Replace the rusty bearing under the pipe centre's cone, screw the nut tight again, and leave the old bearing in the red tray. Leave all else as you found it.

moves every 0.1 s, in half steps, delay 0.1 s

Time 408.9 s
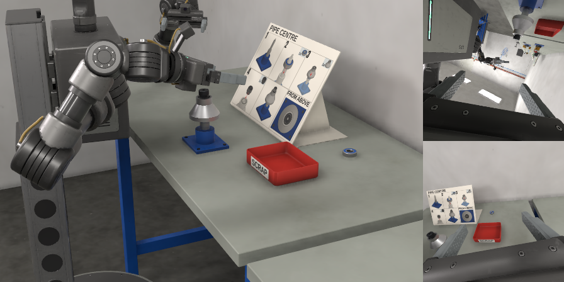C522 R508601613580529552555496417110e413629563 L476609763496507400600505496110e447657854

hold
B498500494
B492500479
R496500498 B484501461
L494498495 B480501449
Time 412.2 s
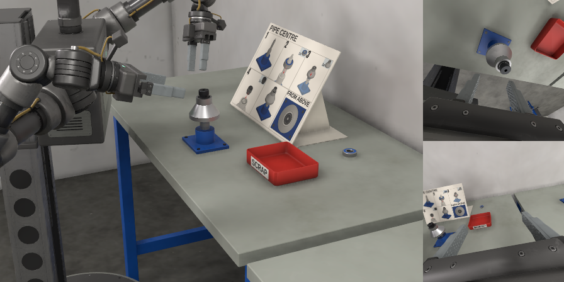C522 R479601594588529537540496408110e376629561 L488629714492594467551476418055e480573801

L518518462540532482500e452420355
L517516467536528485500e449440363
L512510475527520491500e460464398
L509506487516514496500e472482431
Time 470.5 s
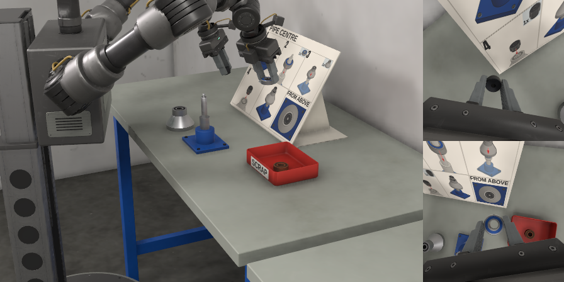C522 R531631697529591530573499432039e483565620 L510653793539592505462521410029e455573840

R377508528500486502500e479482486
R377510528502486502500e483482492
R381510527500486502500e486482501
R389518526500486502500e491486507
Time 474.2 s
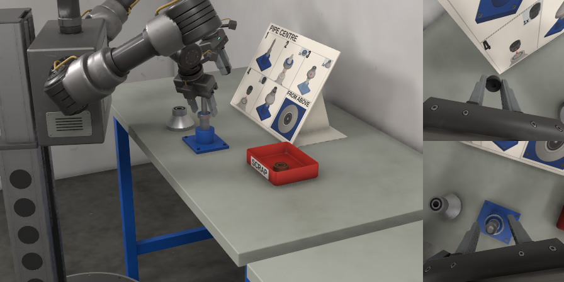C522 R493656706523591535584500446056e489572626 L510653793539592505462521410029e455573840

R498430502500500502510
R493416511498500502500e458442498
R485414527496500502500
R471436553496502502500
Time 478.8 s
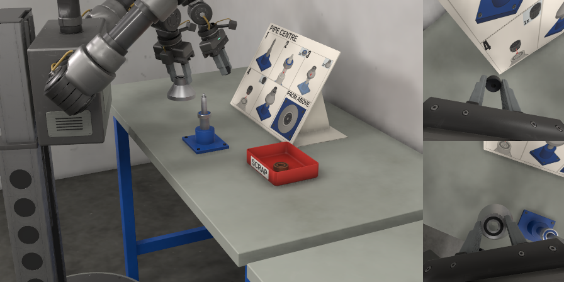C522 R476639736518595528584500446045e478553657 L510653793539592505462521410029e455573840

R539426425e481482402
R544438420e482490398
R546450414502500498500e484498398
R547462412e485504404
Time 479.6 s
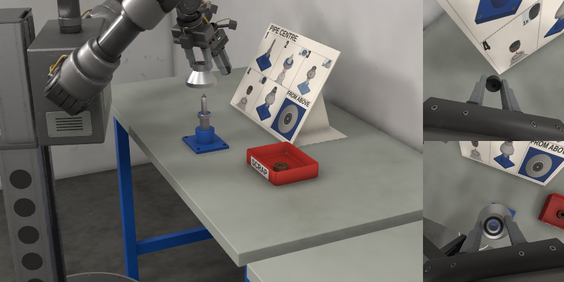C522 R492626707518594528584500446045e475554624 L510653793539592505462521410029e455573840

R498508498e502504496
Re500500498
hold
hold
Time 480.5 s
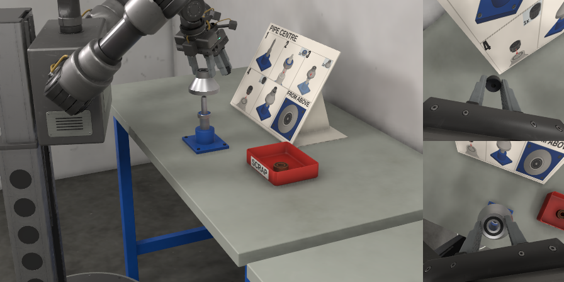C522 R493629706517594528585500447045e476555624 L510653793539592505462521410029e455573840

R496490500
R496490500
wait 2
R498500498
R498510498
R498520498
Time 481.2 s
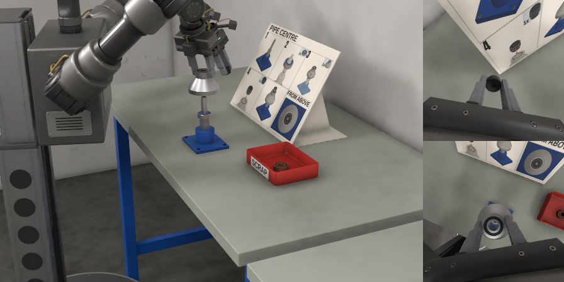C522 R493630706518594528585500447045e476555624 L510653793539592505462521410029e455573840

R498520500
R496518500e508508505
R496514500e506506503
R496516498e506508503
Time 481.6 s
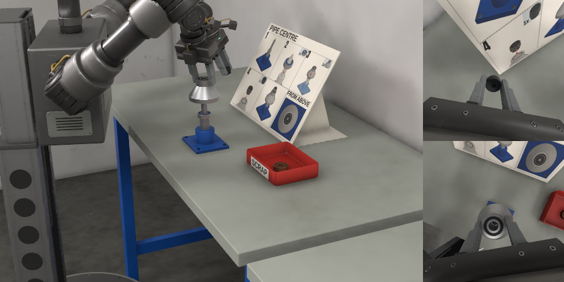C522 R493635706518594528585500447045e479558625 L510653793539592505462521410029e455573840

R498520498e508510503
R498524498e510512505
R498528500e514516505
R498526500e514516505
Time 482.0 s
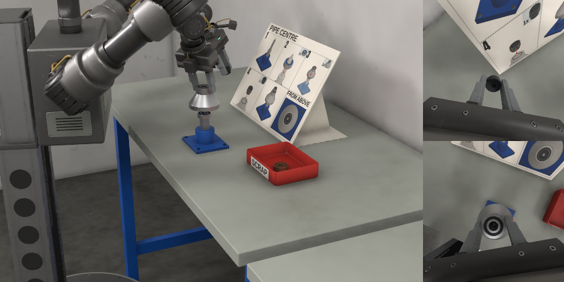C522 R493641706517594528585500447045e481561626 L510653793539592505462521410029e455573840

R498524500e511514507
R498518500e508510505
R498512500e506508505
R498502500e502504502
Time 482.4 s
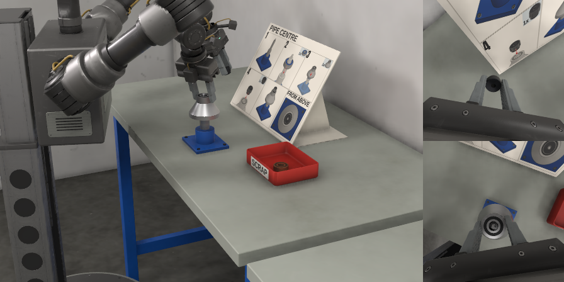C522 R493648706517594528585500447045e485564627 L510653793539592505462521410029e455573840

hold
hold
R498502502500500500517
R500500502 L498498498
L497496490500500502500
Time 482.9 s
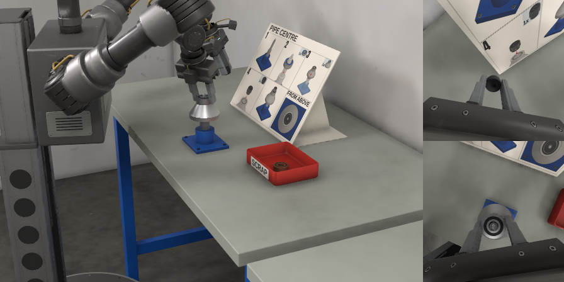C522 R493648706518594528584500446045e485565627 L510653793539592505462521410029e455573840

R500498498500500500500 L494494475500502504500
R498486496 L491486449499502506500
R498472496500502500500 L485480422501504510500e528462436
R505458492500510498500e473470491 L481474404501506512500e534454417
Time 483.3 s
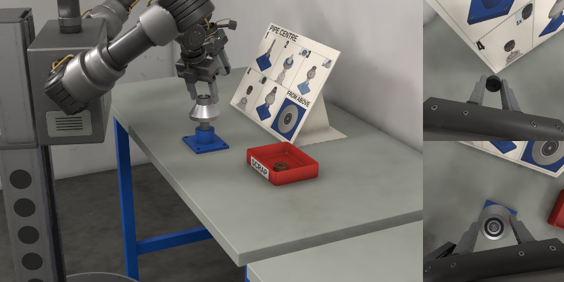C522 R493647706518594529584500446062e485564627 L509652788537593504460520410029e457571837

R520452484502522498500 L478474393501506514500e533456411
R544454462502532496500 L476474391501506514500e531462409
R568466442502536496500 L478474389499506514500e527468408
R585478428502538496500 L480472390499506514500e523472410
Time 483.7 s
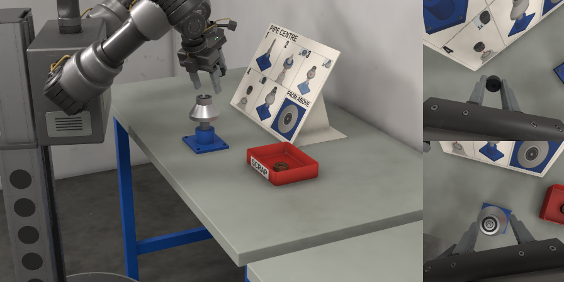C522 R497638703523594527577499436062e480559624 L505647768528596504455517412029e464562819

R594488421502540496500 L479472387499506514500e519474407
R594492419502540496500 L478474389499506514500
R594494419501540494500 L478474391499506514500
R594494419501540494500 L478474393499506514500
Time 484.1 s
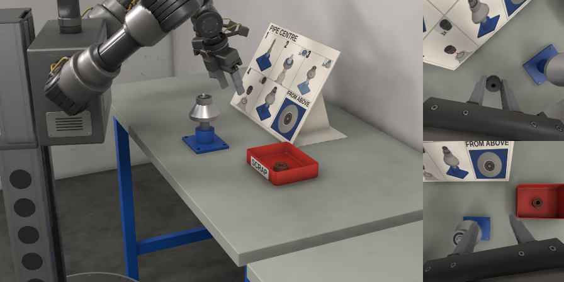C522 R515635688531593521557500418062e478562614 L500641745519598503450512414029e468557800

R596494417501542494500 L476472391499506514500
R594494417503542494500 L478472389499506512500e497488401
R592494418503542494500 L478476389499506512500e491490401
R588494422501538494500 L479484400499506512500
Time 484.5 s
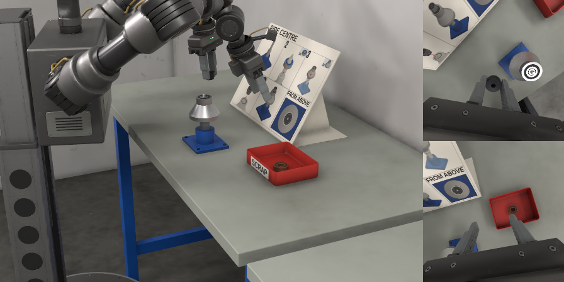C522 R534634671539591512532499405062e478566609 L496636723510599502446507416029e469555781

R579494431500534496500e507504507 L482496416497506512500
R559496451500526496500 L489508447497506510500
R539496470500518496500 L493516473497504508500
R517498488 L497512492
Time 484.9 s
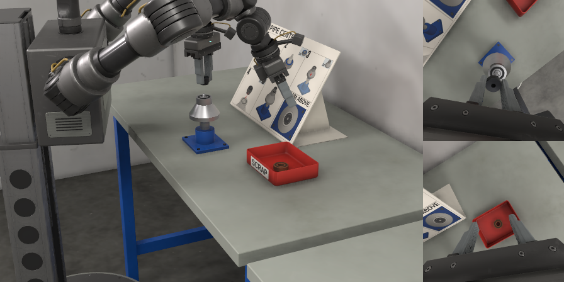C522 R549633657543590504508500400062e479567609 L493635706502600501442502418029e469556765

R504498496 L498506498
hold
hold
hold
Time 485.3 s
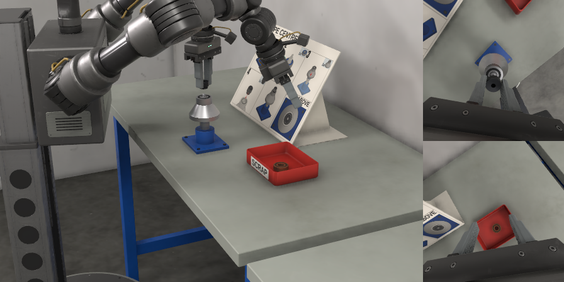C522 R551633655544590502505500400062e479568609 L492637705500600500442500419029e470557764

hold
hold
R502500502
hold
L500498500
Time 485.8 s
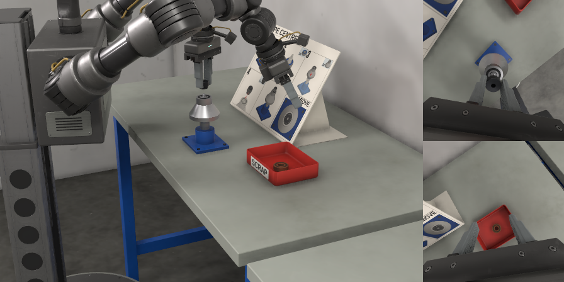C522 R552633656544590502505500400062e480568609 L492637705500600500442500419029e470557764

hold
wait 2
L500508500
L500516500
L500520500
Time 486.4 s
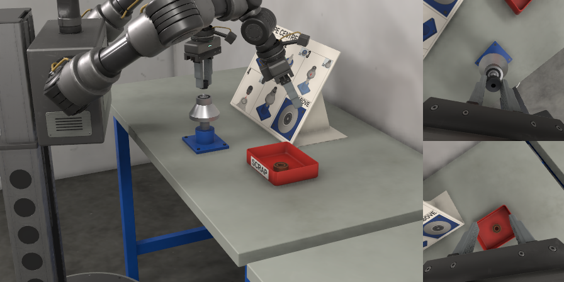C522 R552633656544590502505500400062e480568609 L492638705500600500442500419029e471558764

L500518500
L500516500
L498512502
L500506502
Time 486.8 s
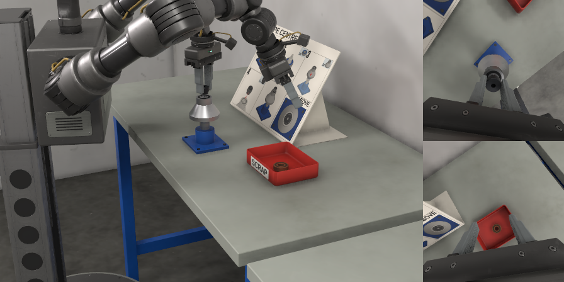C522 R552633656544590502505500400062e480568609 L492641705500600500442500419029e472560764

L500502500
hold
hold
hold
L500500500500546500500
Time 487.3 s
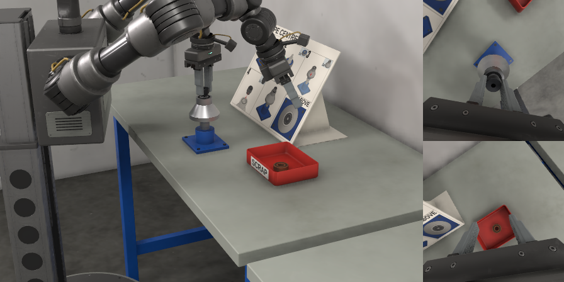C522 R552633656544590502505500400062e480568609 L492642705500600500442500419029e473560764

L500500500500594500500e482480496
L500500500500620500500
L500500500500620500500
L500500500500620500500e477478492
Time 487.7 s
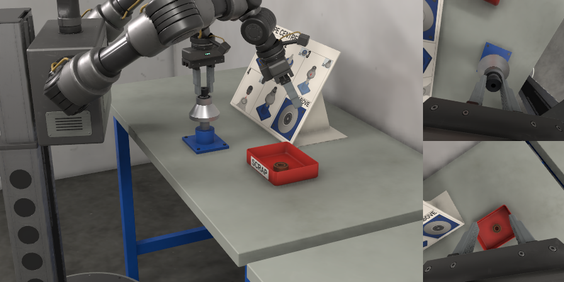C522 R552633656544590502505500400062e480568609 L492642705500600500410500457029e470557764

L500500502500620500500
L500500502500620500500
L502500502500620500500e475478488
L502500500500620500500
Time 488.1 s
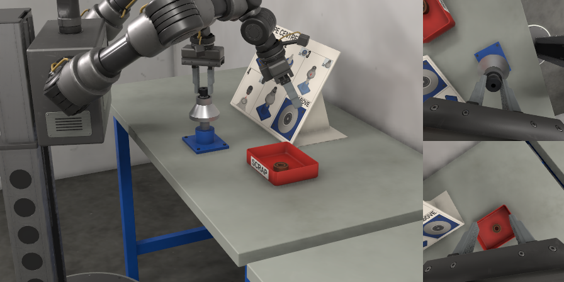C522 R552633655544590502505500400062e480568609 L492642705500600500408500538029e466553762

L502500500500620500500
L502500500500622500500
L502500500500620500500e471482483
L502500500500620498500
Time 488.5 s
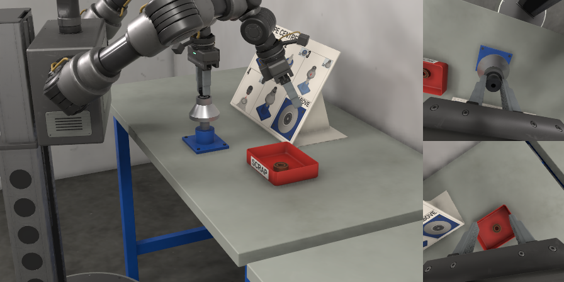C522 R552633656544590502505500400062e480568609 L492642705499600500477500597029e460548759

L502500500500620498500
L502500500500620500500e489492491
L502500500500620500500e498498498
L502500498500620500500e502500500
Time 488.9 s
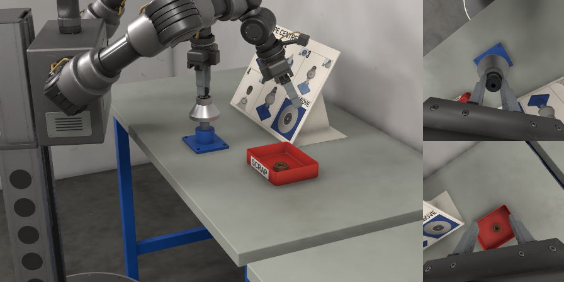C522 R552633656544590502505500400062e480568609 L492642705500600500548500588029e456546757

L502500498500622500500e502502500
L502500498498620500500e502500500
L502500498498622500500e498498500
L502500498500622500500e500500500
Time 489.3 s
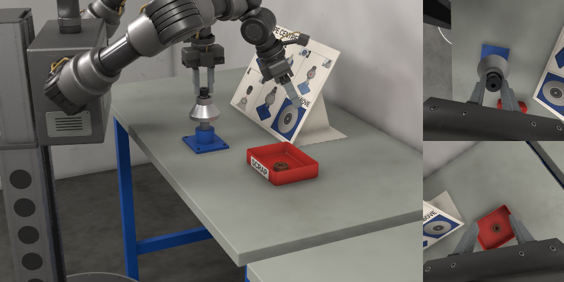C522 R552633656544590502505500400062e480568609 L492642705500600500597500523029e457546757

L500500498500620500500
L500500498498618500500e502502502
L500500498500620500500e508504505
L500500498500620502500
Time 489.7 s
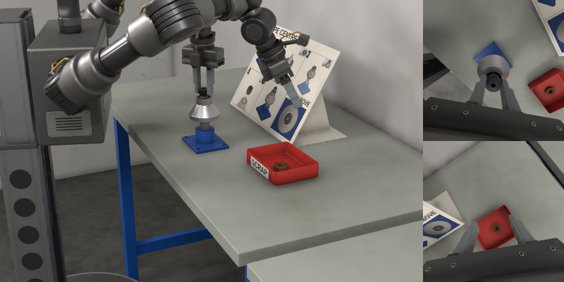C522 R552633656544590502505500400062e480568609 L492642705500600500582500443029e456546757

L500500498500614502500
L500500498500574500500
hold
hold
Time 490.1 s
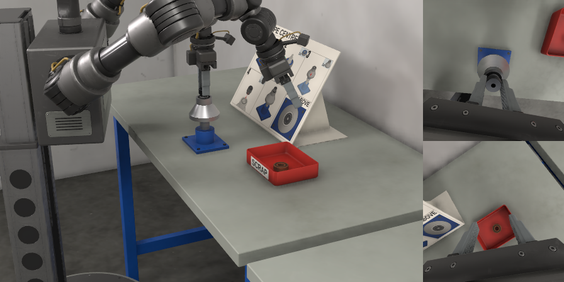C522 R552633656544590502505500400062e480568609 L492642705500600500522500402029e455545756

hold
hold
L500502500500500500514
L500502500500500500509
hold
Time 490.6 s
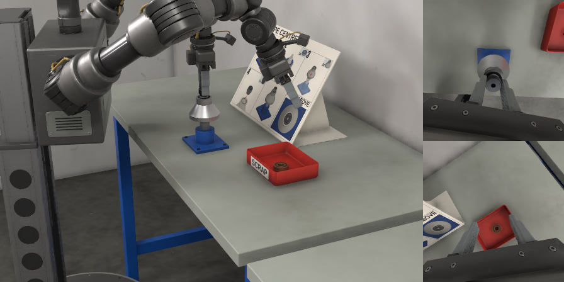C522 R552633656544590502505500400062e480568609 L492642705500600500521500402031e455545756

hold
hold
hold
L498498500500474500500
L500498500500432500500
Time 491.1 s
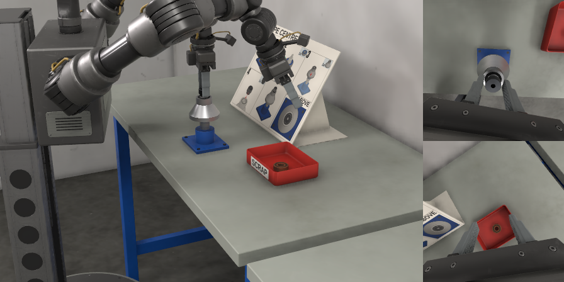C522 R552633656544590502505500400062e480568609 L492642705500600500521500402038e455545756

L500500500500398500500
L500500500500384500500
L500500500500382500500
L500498500500382500500
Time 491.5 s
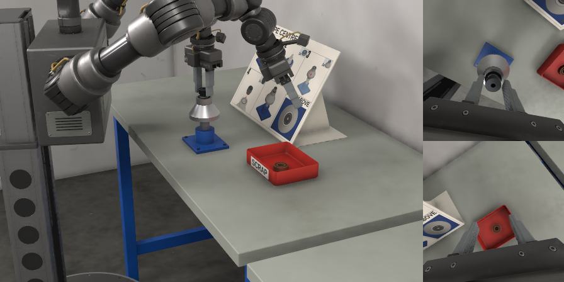C522 R552633656544590502505500400062e480568609 L492642705500600500579500439038e460549759

L500500500500382500500
L500500500500382500500
L500500500500382500500e519516510
L500500500500382498500
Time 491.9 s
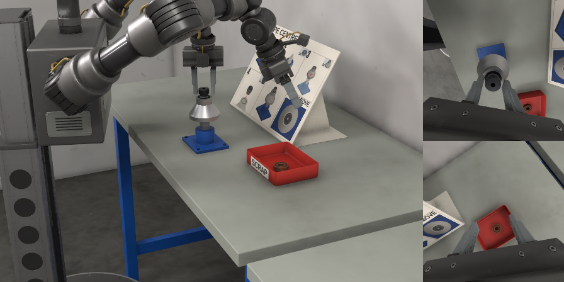C522 R552633656544590502505500400062e480568609 L492642705500600500600500507038e464552761

L498500500500382500500
L498498500500384500500
L500500500500384500500
L500500500502382500500
